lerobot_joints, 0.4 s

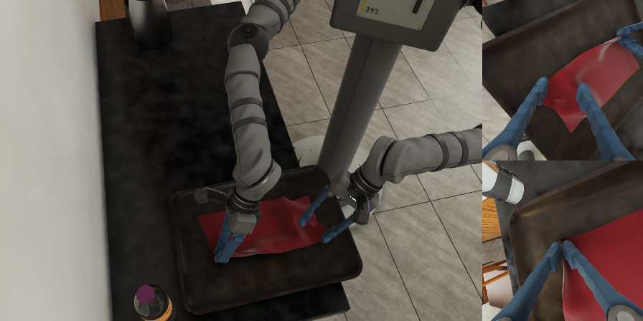R joints 84 15 -90 43 -138 76 77, 826 -216 927, 48 -16 -86, -80 -47 -36, 2. L joints 74 17 -72 75 -137 80 26, 696 -26 958, 37 -37 -85, -17 -93 33, 50. Camera 1115 -63 1865, -50 -18 -85, -34 94 0
{"right_j1.pos": 83.7, "right_j2.pos": 14.8, "right_j3.pos": -90.0, "right_j4.pos": 42.6, "right_j5.pos": -137.8, "right_j6.pos": 76.0, "right_j7.pos": 76.9, "right_grip.pos": 1, "left_j1.pos": 74.2, "left_j2.pos": 16.8, "left_j3.pos": -71.5, "left_j4.pos": 75.3, "left_j5.pos": -136.5, "left_j6.pos": 79.9, "left_j7.pos": 26.3, "left_grip.pos": 40}

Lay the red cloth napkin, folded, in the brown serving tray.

{"right_j1.pos": 81.1, "right_j2.pos": 19.9, "right_j3.pos": -82.8, "right_j4.pos": 44.8, "right_j5.pos": -129.7, "right_j6.pos": 70.7, "right_j7.pos": 71.3, "right_grip.pos": 0, "left_j1.pos": 87.4, "left_j2.pos": 0.0, "left_j3.pos": -91.4, "left_j4.pos": 57.9, "left_j5.pos": -144.6, "left_j6.pos": 97.5, "left_j7.pos": 57.8, "left_grip.pos": 46}
